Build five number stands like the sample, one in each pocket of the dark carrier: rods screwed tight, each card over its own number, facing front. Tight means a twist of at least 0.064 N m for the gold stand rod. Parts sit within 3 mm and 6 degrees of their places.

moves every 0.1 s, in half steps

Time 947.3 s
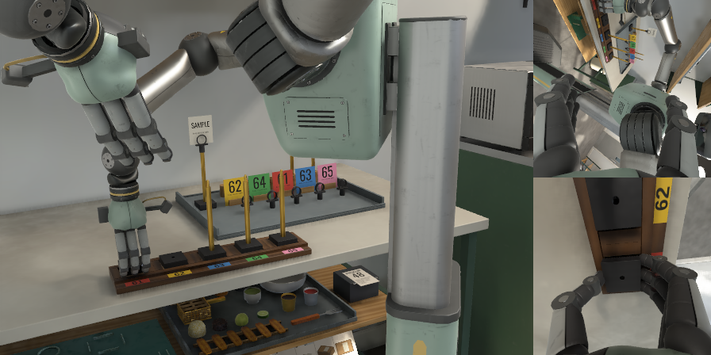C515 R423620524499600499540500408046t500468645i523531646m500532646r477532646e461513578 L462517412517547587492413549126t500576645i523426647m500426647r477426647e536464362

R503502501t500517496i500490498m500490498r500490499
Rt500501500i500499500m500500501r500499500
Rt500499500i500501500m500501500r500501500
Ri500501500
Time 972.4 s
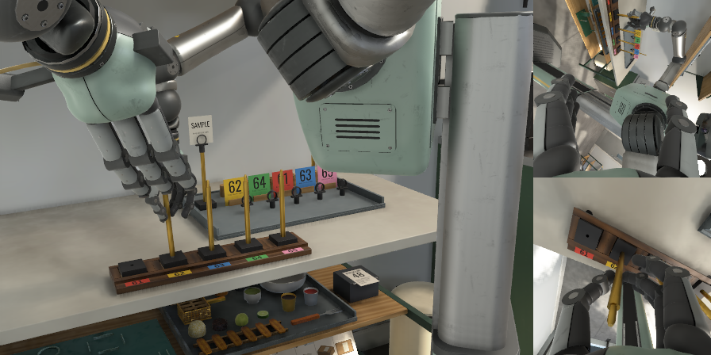C515 R444595533499600499566502575008t500482645i523523647m500507641r477522646e494492579 L473517382517547587492413549126t500576645i523426647m500426647r477426647e546462332

R500500500500608500500
R500498500501608502500
R501500502500610500500t500508499e497504497
R501500502500608500500t500510499e496492495
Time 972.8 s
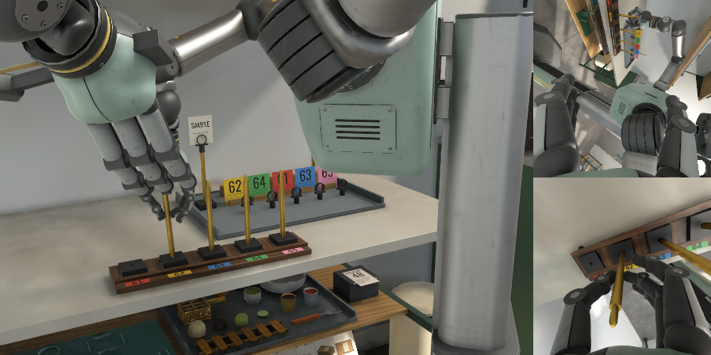C515 R444595533498600500600502504007t500484645i523523647m500508642r477522646e493494580 L473517382517547587492413549126t500576645i523426647m500426647r477426647e546462332

R501500502500610500500
R501500502500612500500t500511498e492496492
R502500504500610500500t500513497e492492492
R502500504500608500500t500513495e492498492
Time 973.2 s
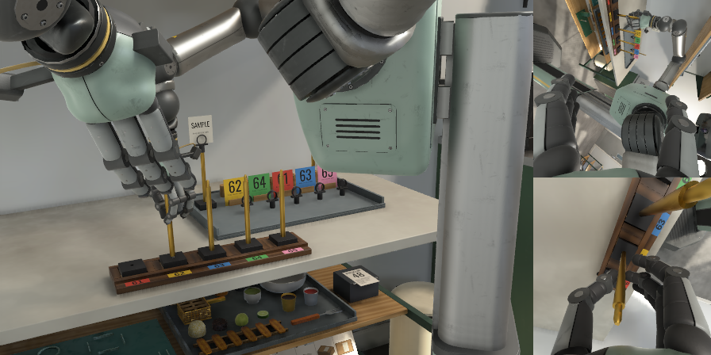C515 R443594533498600502571502429006t500487647i523523647m500511643r477522646e492493578 L473517382517547587491413549126t500576645i523426647m500426647r477426647e546462332

R502502504500610500500e495496493
R502500504500608500500
R503500503500610500500e497498497
R504500505501612502500e497492497
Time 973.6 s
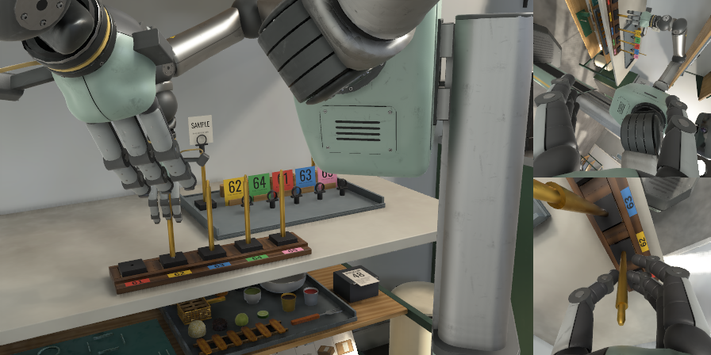C515 R444595533500600503497503400006t500488646i523523647m500512643r477522646e492493578 L473517382517547587492413549126t500576645i523426647m500426647r477426647e546463332

R504500505501610502500
R505500502500608500500e499498498
R505500502498610501500e498494496
R505500502500608500500
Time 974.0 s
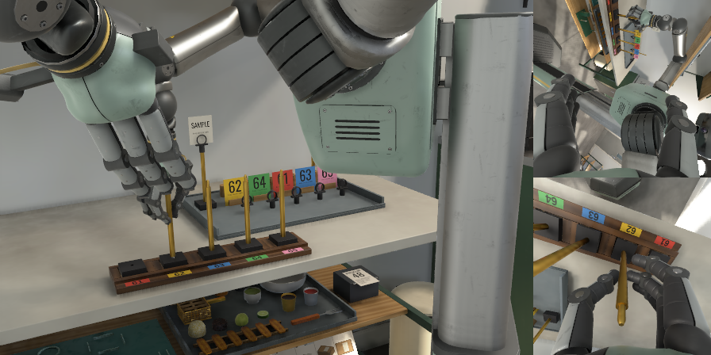C515 R444595533501600502425502434006t500488646i523523647m500512643r477522646e492492577 L473517382517547587492413549126t500576645i523426647m500426647r477426647e546463332

R505500502500610500500e501502502
R505500502500608500500e503498503
R505500502501604502500
R505500502501592502500
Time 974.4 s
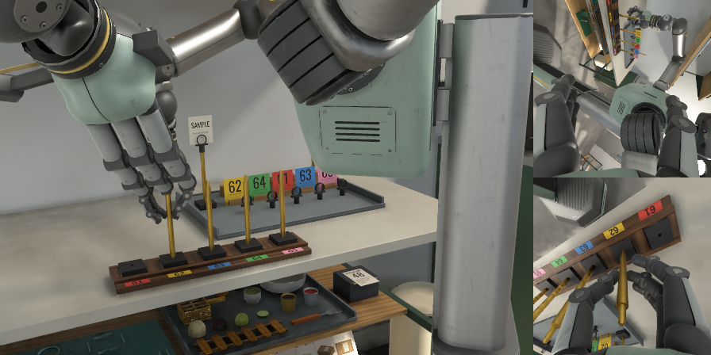C515 R444595533502600501400502507006t500488646i523523647m500512643r477522646e492494578 L473517382517547587492413549126t500576645i523426647m500426647r477426647e546463332

R503500503498574501500e505510507
R503500503498550501500
R503500501500530500500
R503500501500514500500
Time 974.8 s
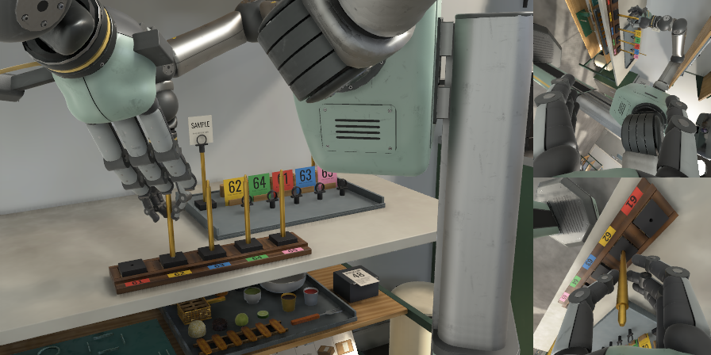C515 R444595533502600500408502539006t500488646i523523647m500512643r477522646e493495579 L473517382517547587491413549126t500576645i523426647m500426647r477426647e546462332

hold
hold
hold
Rt500492499m500505499
Rt500494498
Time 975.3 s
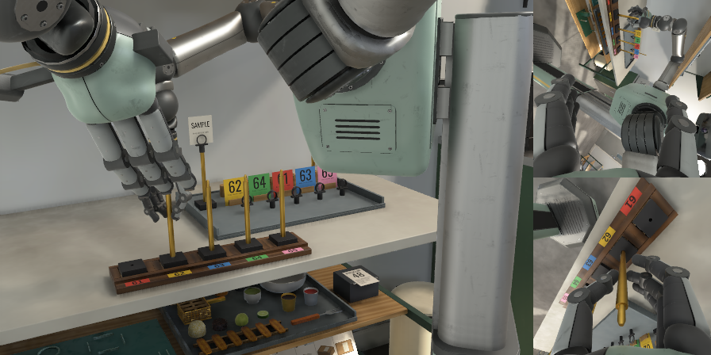C515 R444595533502600500408502540010t500486645i523523647m500514642r477522646e493496579 L473517382517547587491413549126t500576645i523426647m500426647r477426647e546462332

Rt500494498
Rt500491499m500507500
Rt500495501m500508503
Rt500498501m500504502
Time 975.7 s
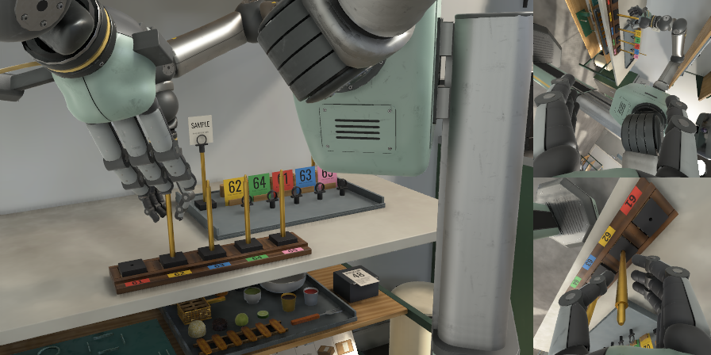C515 R444595533502600500408502540026t500479644i523523647m500522644r477522646e493496579 L473517382517547587492413549126t500576645i523426647m500426647r477426647e546462332

Rt500501501m500500502
Rm500500502
hold
Rt500501500
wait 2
R504500498500484500500
R503500497501464502500
